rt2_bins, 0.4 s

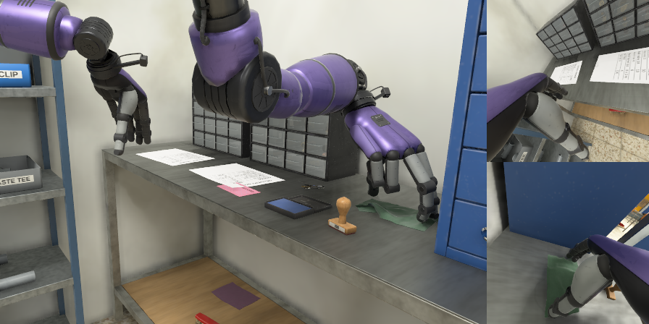R 585 -791 918, 8 -16 -98, -90 -45 0, 161, tips 26 -11 218, 41 175 220, 11 176 220, -17 70 115, -37 68 104. L 764 -26 1007, 0 0 -100, -100 0 0, 168, tips 26 19 216, 37 -182 218, 7 -183 219, -22 -184 213, -49 -181 180. Camera -349 -502 1207, 97 11 -22, 11 -99 1

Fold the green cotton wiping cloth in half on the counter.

0 129 129 140 141 135 170 11 128 128 128 128 128 128 128 128 128 128 128 128 128 128 128 128 128 128 128 128 128 0 128 128 128 128 128 128 128 128 128 128 128 128 128 128 128
